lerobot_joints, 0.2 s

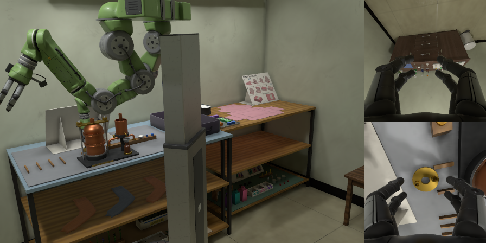R joints 3 27 11 47 148 102 12, 591 -220 842, 0 0 -100, -69 73 0, 86, tips 19 -51 147, 18 51 147, -18 51 147, -18 -51 147. L joints 46 -30 86 92 120 148 29, 373 492 1241, 40 41 -82, -71 71 0, 45, tips 18 31 146, 18 -31 147, -18 -31 147, -18 31 146. Torso joints 833. Base. Camera -591 1321 1454, 33 -91 -26, -94 -34 -4
{"right_j1.pos": 2.6, "right_j2.pos": 27.2, "right_j3.pos": 10.8, "right_j4.pos": 46.7, "right_j5.pos": 148.4, "right_j6.pos": 101.9, "right_j7.pos": 12.3, "right_grip.pos": 68, "right_thumb_x.pos": 18.6, "right_thumb_y.pos": -51.0, "right_thumb_z.pos": 146.7, "right_index_x.pos": 18.4, "right_index_y.pos": 51.1, "right_index_z.pos": 146.7, "right_middle_x.pos": -18.4, "right_middle_y.pos": 51.1, "right_middle_z.pos": 146.7, "right_ring_x.pos": -18.4, "right_ring_y.pos": -50.9, "right_ring_z.pos": 147.0, "left_j1.pos": 45.5, "left_j2.pos": -29.7, "left_j3.pos": 85.9, "left_j4.pos": 91.6, "left_j5.pos": 120.0, "left_j6.pos": 148.1, "left_j7.pos": 29.3, "left_grip.pos": 36, "left_thumb_x.pos": 18.2, "left_thumb_y.pos": 30.7, "left_thumb_z.pos": 146.4, "left_index_x.pos": 18.4, "left_index_y.pos": -30.7, "left_index_z.pos": 146.9, "left_middle_x.pos": -18.4, "left_middle_y.pos": -31.0, "left_middle_z.pos": 146.7, "left_ring_x.pos": -18.4, "left_ring_y.pos": 30.9, "left_ring_z.pos": 146.5, "t1.pos": 832.6, "forward.pos": 0.0, "left.pos": 0.0, "turn_left.pos": 0.0}

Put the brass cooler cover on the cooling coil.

{"right_j1.pos": 2.6, "right_j2.pos": 27.4, "right_j3.pos": 10.5, "right_j4.pos": 46.4, "right_j5.pos": 148.6, "right_j6.pos": 101.4, "right_j7.pos": 12.5, "right_grip.pos": 68, "right_thumb_x.pos": 18.5, "right_thumb_y.pos": -51.5, "right_thumb_z.pos": 146.6, "right_index_x.pos": 18.4, "right_index_y.pos": 51.7, "right_index_z.pos": 146.6, "right_middle_x.pos": -18.4, "right_middle_y.pos": 51.4, "right_middle_z.pos": 146.7, "right_ring_x.pos": -18.4, "right_ring_y.pos": -51.2, "right_ring_z.pos": 147.0, "left_j1.pos": 45.5, "left_j2.pos": -29.7, "left_j3.pos": 85.9, "left_j4.pos": 91.6, "left_j5.pos": 120.0, "left_j6.pos": 148.1, "left_j7.pos": 29.3, "left_grip.pos": 36, "left_thumb_x.pos": 18.2, "left_thumb_y.pos": 31.6, "left_thumb_z.pos": 146.6, "left_index_x.pos": 18.4, "left_index_y.pos": -31.0, "left_index_z.pos": 147.0, "left_middle_x.pos": -18.4, "left_middle_y.pos": -30.5, "left_middle_z.pos": 147.0, "left_ring_x.pos": -18.4, "left_ring_y.pos": 31.1, "left_ring_z.pos": 146.9, "t1.pos": 832.6, "forward.pos": 0.0, "left.pos": 0.0, "turn_left.pos": 0.0}
